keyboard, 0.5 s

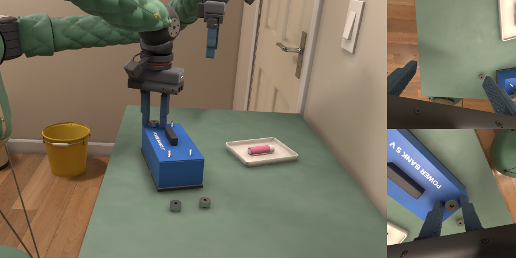R -64 332 857, 0 100 0, -96 0 26, 29. L 63 208 1079, 0 100 0, -11 0 -99, 110. Camera 416, 3 38 93, 100 -7 0

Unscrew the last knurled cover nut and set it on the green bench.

R> w1 x20
